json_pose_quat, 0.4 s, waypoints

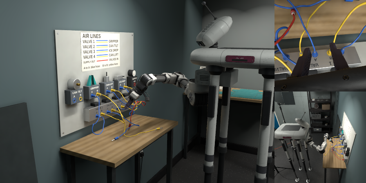R 681 126 1055, 57 13 -81, -23 97 -1, 40. Base. Camera -270 1587 1491, 50 -84 -19, -86 -51 0
{"arm": {"position": [0.681, 0.126, 1.055], "rotation": [0.305, -0.111, 0.945, 0.032], "gripper": 0.040}, "base": [0.000, 0.000, 0.000]}

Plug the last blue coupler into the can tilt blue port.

{"arm": {"position": [0.641, 0.161, 0.994], "rotation": [0.282, -0.338, 0.892, 0.106]}}
